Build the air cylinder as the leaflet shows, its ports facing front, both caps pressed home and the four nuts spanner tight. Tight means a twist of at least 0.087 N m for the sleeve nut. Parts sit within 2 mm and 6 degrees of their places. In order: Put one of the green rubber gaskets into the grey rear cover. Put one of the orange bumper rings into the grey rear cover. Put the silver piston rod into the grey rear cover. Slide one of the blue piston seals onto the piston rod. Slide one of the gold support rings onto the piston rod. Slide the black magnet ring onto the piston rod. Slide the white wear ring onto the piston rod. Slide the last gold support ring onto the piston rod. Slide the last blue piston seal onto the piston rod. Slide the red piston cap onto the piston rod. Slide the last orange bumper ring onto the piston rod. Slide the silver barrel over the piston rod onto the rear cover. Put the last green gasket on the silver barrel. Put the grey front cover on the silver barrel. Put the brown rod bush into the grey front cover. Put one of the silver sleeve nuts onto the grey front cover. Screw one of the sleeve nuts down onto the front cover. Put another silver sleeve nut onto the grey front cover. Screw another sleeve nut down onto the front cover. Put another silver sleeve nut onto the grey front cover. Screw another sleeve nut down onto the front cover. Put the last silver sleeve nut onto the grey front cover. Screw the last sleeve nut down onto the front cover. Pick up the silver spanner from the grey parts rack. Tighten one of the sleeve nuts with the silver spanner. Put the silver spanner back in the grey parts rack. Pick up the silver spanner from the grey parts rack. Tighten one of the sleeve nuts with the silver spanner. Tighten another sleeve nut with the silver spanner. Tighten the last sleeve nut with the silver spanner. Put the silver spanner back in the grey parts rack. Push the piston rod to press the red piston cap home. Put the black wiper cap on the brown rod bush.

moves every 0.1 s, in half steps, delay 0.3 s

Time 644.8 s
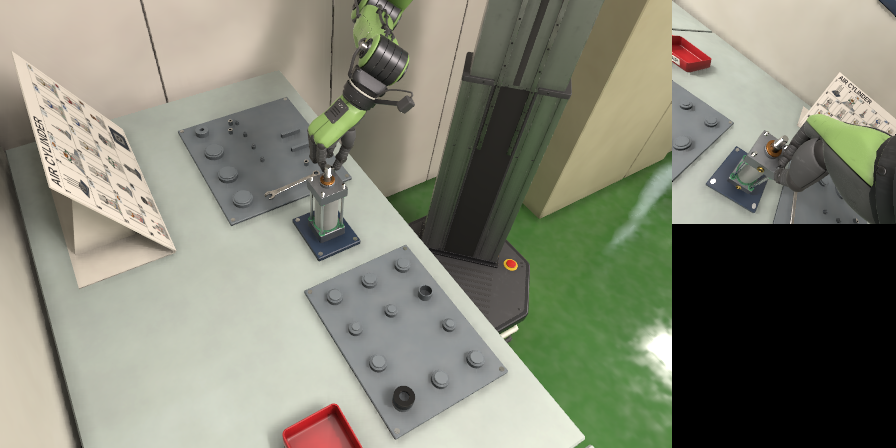C551 R502683430500600502413501451000t515539624i517556625m506544573r490540564e525649514

R499500501492530490500m500500497
R499500501491534489500m500500497r500501497
R500500503491536489500t502509497m500500497r500501497
R500500503491538489500
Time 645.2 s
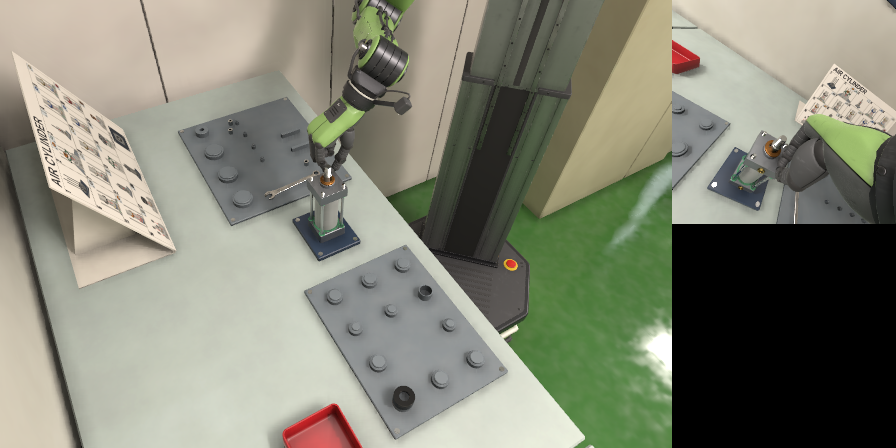C551 R502683430505600499407504464000t514540623i517554624m506544569r490540560e525649512

R500500503491538492500t503509497m500500497r500501498
R500500503493530493500
Rt502508498i501492497m500501498r500501499
R500500500
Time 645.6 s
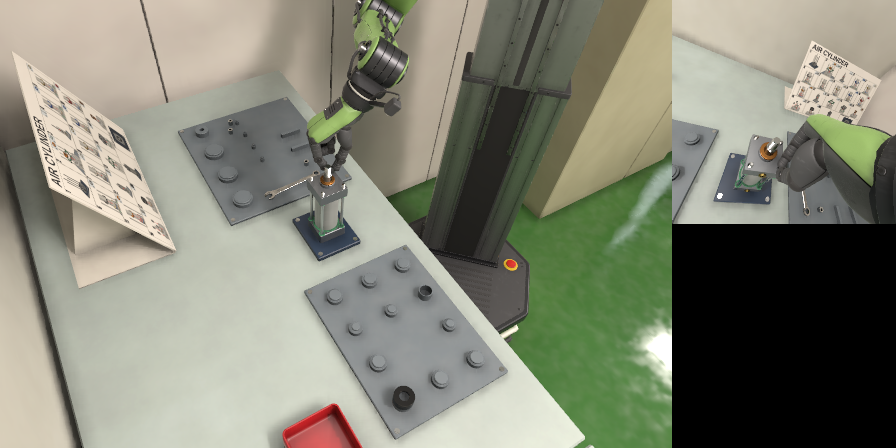C551 R503683430511599490401510490000t514541623i517554624m506544565r490542557e526650510

Rt502507498m500501499r500501499
Rt502506498i501494498
R500500500499508499500t502504499i500496499
R501500501494524495500t502503499i500497499
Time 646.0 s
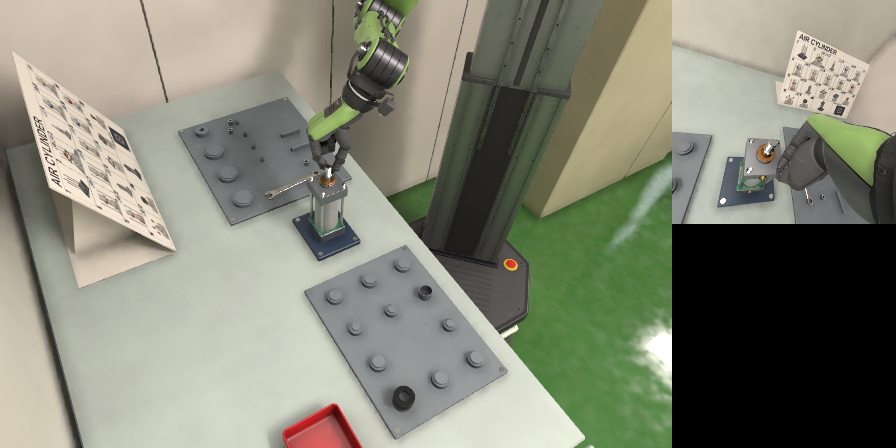C551 R502683430511599487401511496000t514540623i517554624m506545563r490543556e526650510

R501502501493534493500m500499501r500499501
R501502501493538493500t502503499r500499502
R501502501493538493500i500497499m500499502
R503502503493538493500r500500502
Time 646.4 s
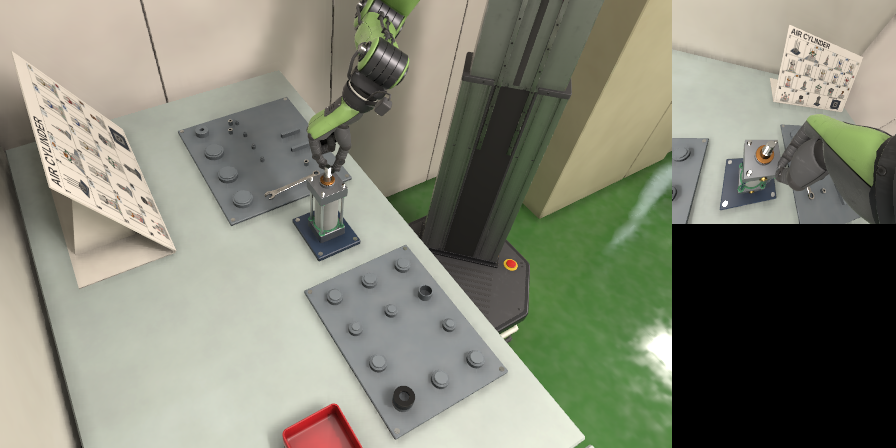C551 R503683430512598482401514509000t514540623i516555625m506545563r490543556e527651508

R501504501493540493500t501505499i501495499
R501504501493540493500t501506498i501494498r499500500
R503504500494534495500m500500498r500500499
R501504499496528496500t501504499i501496499
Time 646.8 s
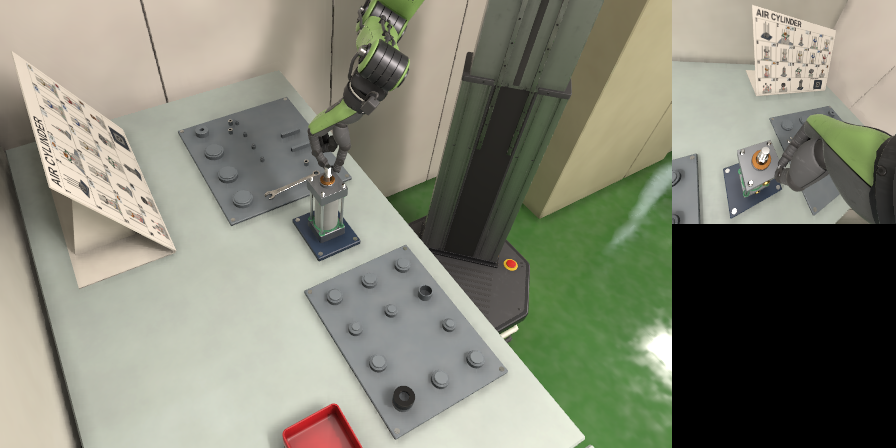C551 R503682430511596473409520536000t515539624i516555625m507544566r490542558e528652505

R501504499497518497500i500496499m500500499
R500504497499508499500t501506498i501494498
Rt500504499
Rt500502499i501496499
